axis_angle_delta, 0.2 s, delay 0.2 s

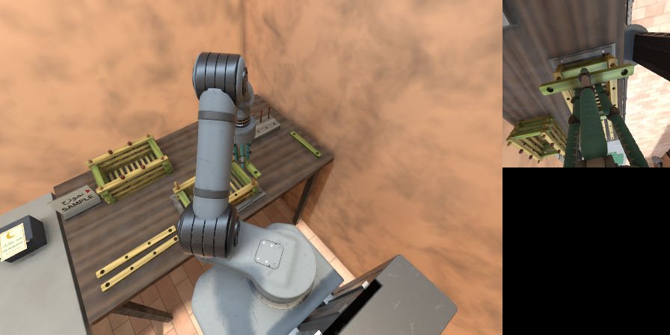R 471 -180 156, 0 0 -100, -87 -50 0, 35. Base. Camera -1 125 861, 48 -35 -80, -59 -80 0

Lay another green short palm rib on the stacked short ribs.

position: -0.1 1.3 -0.8; gripper: 2.6
base: 0.0 0.0 0.0
